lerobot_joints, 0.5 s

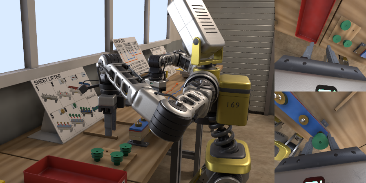R joints 102 60 -90 139 -78 92 25, 283 -190 123, 0 1 -100, 81 -58 0, 45. L joints 99 84 -75 124 104 -109 -132, 310 349 183, 0 0 -100, 10 -99 0, 43. Torso joints 377. Base. Camera -4 1193 526, 25 -94 -24, -96 -27 2
{"right_j1.pos": 101.9, "right_j2.pos": 60.0, "right_j3.pos": -89.5, "right_j4.pos": 139.3, "right_j5.pos": -77.7, "right_j6.pos": 92.2, "right_j7.pos": 25.5, "right_grip.pos": 41, "left_j1.pos": 98.6, "left_j2.pos": 84.4, "left_j3.pos": -74.8, "left_j4.pos": 124.0, "left_j5.pos": 104.5, "left_j6.pos": -109.2, "left_j7.pos": -131.9, "left_grip.pos": 39, "t1.pos": 376.5, "forward.pos": 0.0, "left.pos": 0.0, "turn_left.pos": 0.0}

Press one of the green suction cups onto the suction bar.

{"right_j1.pos": 102.0, "right_j2.pos": 59.8, "right_j3.pos": -89.4, "right_j4.pos": 139.1, "right_j5.pos": -77.6, "right_j6.pos": 92.3, "right_j7.pos": 25.4, "right_grip.pos": 58, "left_j1.pos": 98.6, "left_j2.pos": 84.4, "left_j3.pos": -74.8, "left_j4.pos": 124.0, "left_j5.pos": 104.4, "left_j6.pos": -109.1, "left_j7.pos": -131.9, "left_grip.pos": 39, "t1.pos": 376.6, "forward.pos": 0.0, "left.pos": 0.0, "turn_left.pos": 0.0}
